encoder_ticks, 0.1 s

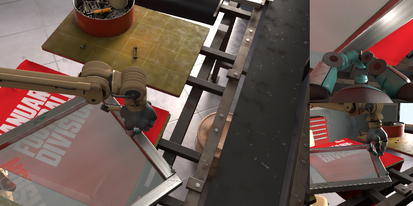R joints 23 79 98 0 84 -54, 777 -322 62, 10 -4 -99, 86 51 6, 9, tips 0 -17 118, 10 6 120, -14 8 122. Torso joints 228. Camera 542 -850 1001, 27 52 -81, 92 -39 6
2313,2951,3165,2047,3004,1432,9,0,-17,118,10,6,120,-14,8,122,228

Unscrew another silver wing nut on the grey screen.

2313,2957,3157,2048,3004,1115,6,0,-17,119,11,6,120,-11,6,120,228
